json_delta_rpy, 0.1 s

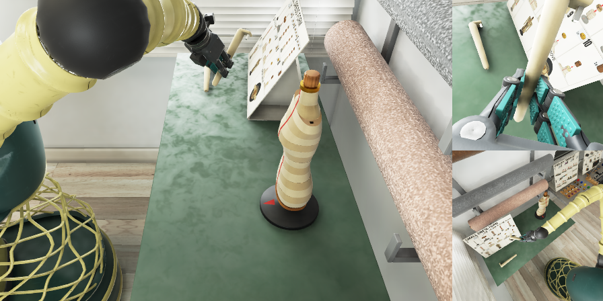R 714 -33 173, 53 34 -78, 54 -84 0, 19. Base. Camera 373 -929 698, 28 70 -66, 93 -36 1

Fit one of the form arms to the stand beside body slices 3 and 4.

{"arm": {"position": {"x": -2.4, "y": -16.2, "z": 3.7}, "rotation": {"roll": 1.7, "pitch": -2.4, "yaw": -3.0}, "grip": 0.08}}
